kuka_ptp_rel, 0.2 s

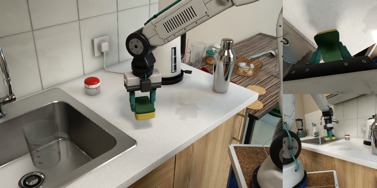R joints 27 8 119 -1 53 46, 653 -245 990, -1 -1 -100, -95 -30 1, 54. Camera 630 625 1533, 3 -87 -50, -100 -4 1

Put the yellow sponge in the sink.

PTP_REL {A1 -4.01, A2 3.11, A3 -3.69, A4 0.69, A5 0.45, A6 6.86}
GRIP(51.9)
